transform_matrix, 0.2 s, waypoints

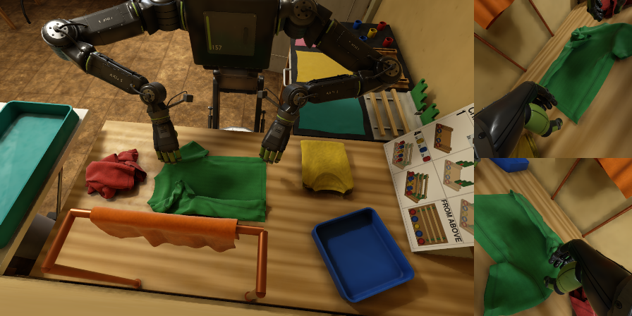R 410 -163 94, -1 1 -100, 93 36 0, 27, tips 15 26 124, 21 68 125, 4 67 126, -13 68 121, -28 70 109. L 371 161 92, 0 0 -100, -91 42 0, 28, tips 15 -25 124, 21 -68 125, 4 -68 125, -12 -69 122, -28 -71 109. Base. Camera 837 92 812, -51 -5 -86, -10 100 0
right matrix: -0.355 0.935 -0.006 0.410 0.935 0.355 0.006 -0.163 0.008 -0.004 -1.000 0.094; gripper: 0.027; thumb: 0.015 0.026 0.124; index: 0.021 0.068 0.125; middle: 0.004 0.067 0.126; ring: -0.013 0.068 0.121; little: -0.028 0.070 0.109
left matrix: -0.423 -0.906 -0.002 0.371 -0.906 0.423 -0.004 0.161 0.004 0.000 -1.000 0.092; gripper: 0.028; thumb: 0.015 -0.025 0.124; index: 0.021 -0.068 0.125; middle: 0.004 -0.068 0.125; ring: -0.012 -0.069 0.122; little: -0.028 -0.071 0.109
base: 0.000 0.000 0.000

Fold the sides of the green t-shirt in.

right matrix: -0.230 0.973 -0.001 0.438 0.973 0.230 0.000 -0.161 0.000 -0.001 -1.000 0.085; thumb: 0.015 0.026 0.125; ring: -0.013 0.068 0.122
left matrix: -0.423 -0.906 -0.001 0.371 -0.906 0.423 -0.004 0.161 0.004 -0.001 -1.000 0.092; index: 0.021 -0.069 0.125; middle: 0.004 -0.069 0.125; ring: -0.012 -0.069 0.121; little: -0.027 -0.071 0.109
